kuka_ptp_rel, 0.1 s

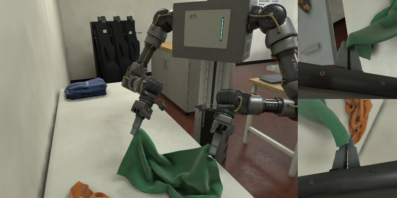R joints 27 19 -54 107 1 -84 -45, 558 -109 1011, 65 0 -76, 75 18 64, 4. L joints 19 31 -61 119 45 -77 -48, 510 200 1010, 71 0 -71, -66 -35 -66, 3. Torso joints 940. Base. Camera 1126 376 1446, -76 -54 -36, -57 82 -2

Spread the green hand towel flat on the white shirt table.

R: PTP_REL {A1 1.59, A2 1.34, A3 -1.80, A4 1.57, A5 1.03, A6 -0.57, A7 1.82}
R: GRIP(0.0)
L: PTP_REL {A1 7.96, A2 1.34, A3 -10.57, A4 0.68, A5 6.83, A6 -1.70, A7 0.38}
L: GRIP(2.0)
